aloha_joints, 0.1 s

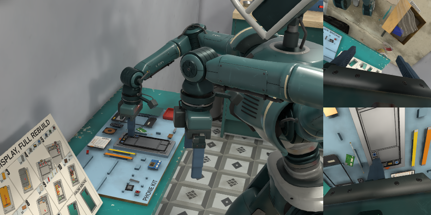R joints 77 66 -98 103 -100 73 -121, 423 -337 822, 0 0 -100, 34 94 0, 0. L joints -6 123 27 128 -53 84 -134, 306 282 1098, 0 0 -100, 0 100 0, 110. Torso joints 381. Base. Camera 456 1147 1625, -8 -90 -43, -100 7 4
[-0.103, 2.141, 0.463, 2.240, -0.928, 1.458, -2.344, 1.00, 1.350, 1.148, -1.702, 1.804, -1.741, 1.273, -2.105, 0.00, 0.381, 0.000, 0.000, 0.000]

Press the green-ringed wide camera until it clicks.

[-0.101, 2.139, 0.462, 2.239, -0.928, 1.460, -2.345, 1.00, 1.365, 1.142, -1.693, 1.831, -1.738, 1.298, -2.076, 0.00, 0.381, 0.000, 0.000, 0.000]
